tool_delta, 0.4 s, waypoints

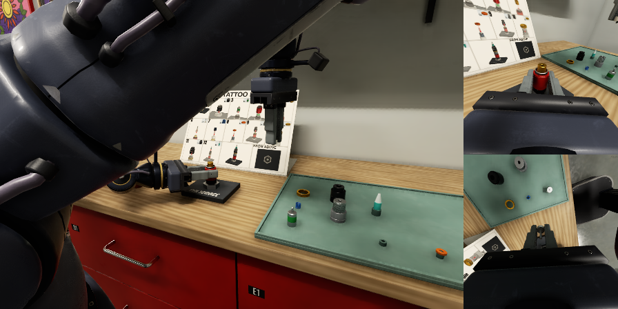R 87 110 489, 0 100 0, -63 0 -78, 15. L -63 228 605, 92 9 39, 39 0 -92, 29. Base. Camera 288, -1 29 96, 100 3 0

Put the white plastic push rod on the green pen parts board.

R647498537500500528498 L500500500500500500471 B500500500
